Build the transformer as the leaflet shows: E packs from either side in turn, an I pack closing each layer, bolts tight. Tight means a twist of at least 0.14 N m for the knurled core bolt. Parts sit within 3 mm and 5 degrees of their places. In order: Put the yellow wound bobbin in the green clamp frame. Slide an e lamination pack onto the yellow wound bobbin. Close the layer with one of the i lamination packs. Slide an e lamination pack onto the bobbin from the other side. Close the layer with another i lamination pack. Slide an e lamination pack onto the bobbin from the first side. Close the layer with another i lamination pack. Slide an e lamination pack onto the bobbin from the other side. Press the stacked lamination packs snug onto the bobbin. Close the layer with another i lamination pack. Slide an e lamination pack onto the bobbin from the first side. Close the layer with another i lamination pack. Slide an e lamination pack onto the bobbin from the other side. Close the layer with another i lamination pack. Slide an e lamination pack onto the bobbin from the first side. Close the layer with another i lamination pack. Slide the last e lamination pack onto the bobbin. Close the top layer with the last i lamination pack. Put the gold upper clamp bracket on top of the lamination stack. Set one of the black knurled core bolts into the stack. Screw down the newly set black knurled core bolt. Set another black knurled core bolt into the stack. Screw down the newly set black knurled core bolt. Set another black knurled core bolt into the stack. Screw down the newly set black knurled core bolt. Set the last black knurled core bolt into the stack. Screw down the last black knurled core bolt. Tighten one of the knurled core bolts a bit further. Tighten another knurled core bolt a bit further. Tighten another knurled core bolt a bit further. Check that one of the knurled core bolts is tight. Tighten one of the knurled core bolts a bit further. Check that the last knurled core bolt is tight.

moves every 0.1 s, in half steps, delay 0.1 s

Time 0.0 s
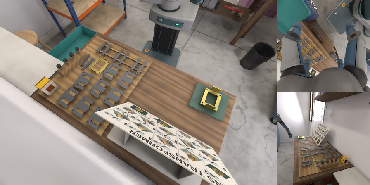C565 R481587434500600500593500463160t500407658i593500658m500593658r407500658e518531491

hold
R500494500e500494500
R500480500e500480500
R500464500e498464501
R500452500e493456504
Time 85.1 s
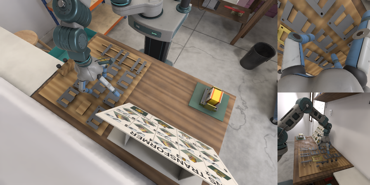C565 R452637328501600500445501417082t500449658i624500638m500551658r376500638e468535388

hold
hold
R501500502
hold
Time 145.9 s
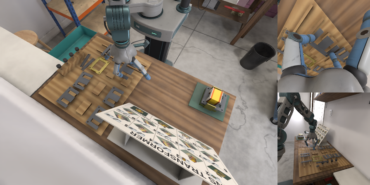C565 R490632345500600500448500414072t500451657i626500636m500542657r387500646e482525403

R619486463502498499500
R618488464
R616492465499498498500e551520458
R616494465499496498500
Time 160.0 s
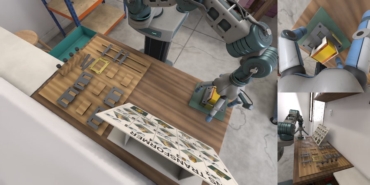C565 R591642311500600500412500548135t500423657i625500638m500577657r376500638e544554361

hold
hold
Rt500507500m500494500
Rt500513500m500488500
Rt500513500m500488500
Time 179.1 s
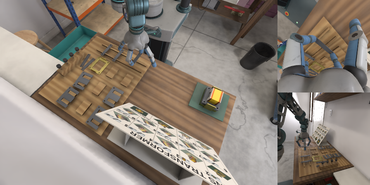C565 R502632362500600500449500414072t500455658i602500654m500546658r399500654e484521417

R607484439500498500500i497500501
R607482439
R607482439499498498500
R607484439e556528442
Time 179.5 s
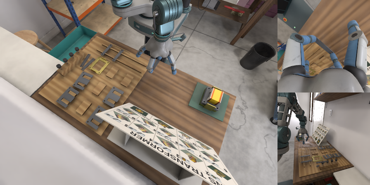C565 R526628349499600500449500414072t500455658i598500655m500546658r402500656e494524403

R606484437499498498500
R606484440
R606486437
R606486437
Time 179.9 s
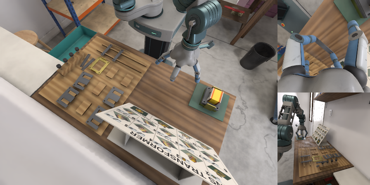C565 R549625335500600501450500413072t500455658i598500655m500546658r402500656e507530389

R607486439499498498500
R609488440
R609490440
R609492440
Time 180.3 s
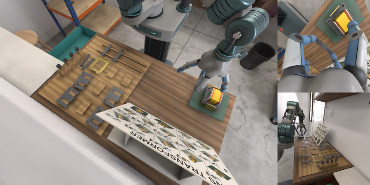C565 R572622322500600501451501413072t500455658i598500655m500546658r402500656e524537375

R606500440497498500500
R603512443e595564446
R585528452e580560459
R556548467e556552470
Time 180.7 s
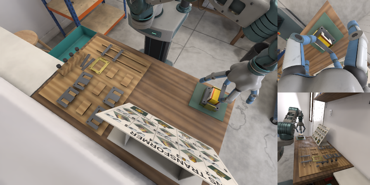C565 R595623309500600501452500412072t500455657i598500655m500546658r402500656e544548363

R526554481e529532485
R502550496e505516496
R491538505e491508502
R488526504
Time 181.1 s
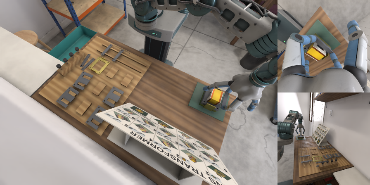C565 R600634306500600500452500412072t500455657i598500655m500546658r402500656e552556358

R494514502
R498506501500498500500
hold
hold
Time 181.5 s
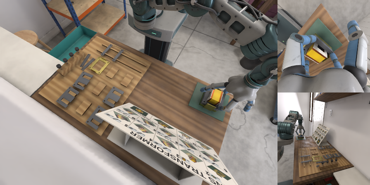C565 R599636307500600500452500412072t500455657i598500655m500546658r402500656e551557359

hold
R500504500t500514496i499500501m500479494
R500508500t500513497m500481495
R497512500t500511497m500483495
R496510501m500484496
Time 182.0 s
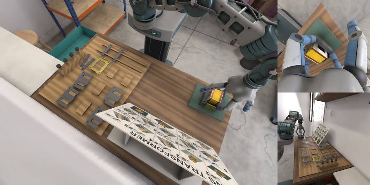C565 R599637307500600500452500412072t500455657i598500656m500546658r402500656e551557359

R494506502t500510498m500485496
Rt500509498
R497500503m500486496
Rm500486497
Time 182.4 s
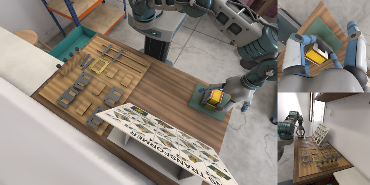C565 R598639307500600500452500412072t500456657i597500656m500547658r402500656e550557359

hold
hold
Rt500508498m500487497
R500500500t500504499i507500496m500491498r493500497
Rt500497500i518500489m500500499r483500490
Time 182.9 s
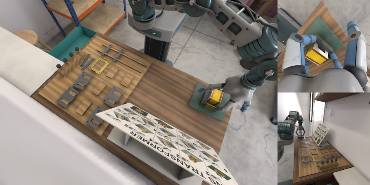C565 R598639307500600500452500412072t500456657i597500656m500547658r402500656e550557359

Rt500492500i518500489m500505500r480500487
Rt500491500i514500490m500507500r482500487
Rt500494500i512500491r488500490
Ri509500492r493500494
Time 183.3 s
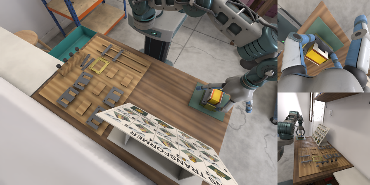C565 R598639307500600500452500412082t500449657i614500646m500550657r383500644e550557359

Rr496500497
Ri503500497
hold
R500496500i501500500
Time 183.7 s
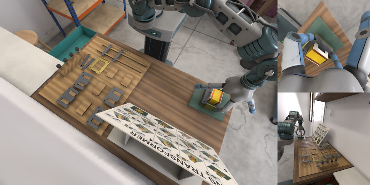C565 R598639307500600500452500412087t500447657i623500638m500553657r376500638e550557359

R500486500
R500476500
R500470500
R500472500
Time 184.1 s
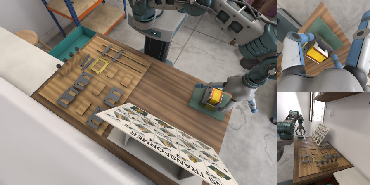C565 R598636307500600500452500412087t500447657i624500638m500553657r376500638e550556359

R499484498
R499494498
hold
hold
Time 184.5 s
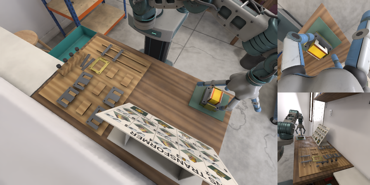C565 R598632307500600500452500412087t500447657i624500638m500553657r376500638e550555359

R501506502t500488500m500512500
R501514502
R501526502t500491500
R500532500m500504500
